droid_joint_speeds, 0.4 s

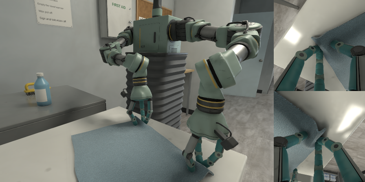R joints 68 -19 -93 63 -138 86 75, 425 250 17, 6 20 -98, -96 27 -1, 18, tips 0 -39 146, 3 1 148, -8 2 150. L joints 70 60 -89 66 -117 84 -34, 502 523 17, 1 0 -100, 96 -27 1, 18, tips 0 38 146, 6 -3 149, -6 -3 149. Torso joints 441. Camera 868 627 302, -70 -66 -26, -69 73 1

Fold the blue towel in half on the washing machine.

[0.01, 0.00, -0.01, -0.03, -0.01, -0.01, -0.01, 1.00, 0.000, 0.012, 0.000, 0.000, 0.000, 0.000, 0.000, 0.000, 0.000, 0.00, -0.03, 0.01, -0.04, 0.00, -0.02, 0.00, 1.00, 0.000, -0.014, 0.000, 0.000, 0.000, 0.000, 0.000, 0.000, 0.000, 0.000]
